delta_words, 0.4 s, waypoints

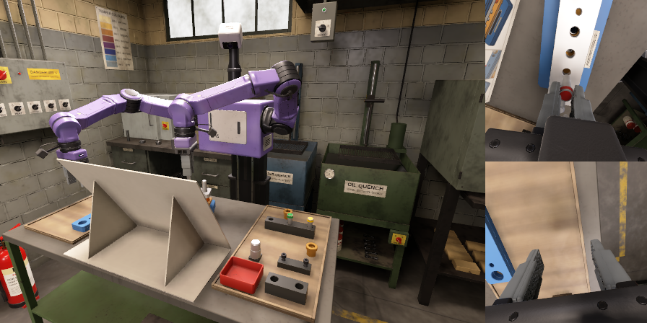R -611 352 869, 0 100 1, -93 0 38, 63. L -186 291 811, 1 100 0, 8 0 100, 18. Base. Camera 453, 0 30 95, 100 1 0

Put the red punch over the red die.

R right 0 L down 8 away 2 tipaway 0 close 17 B500500500
